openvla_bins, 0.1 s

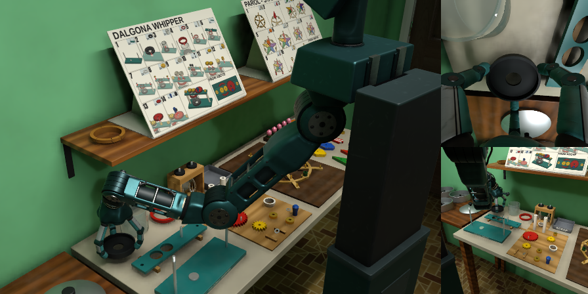R -292 276 1338, -1 89 46, 45 41 -79, 91, tips 0 -56 152, 45 26 152, -46 27 152. Base. Camera 1698, 0 -89 -45

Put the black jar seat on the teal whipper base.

140 128 125 128 118 123 132 128 128 128 128 128 128 128 128 128 128 128 128
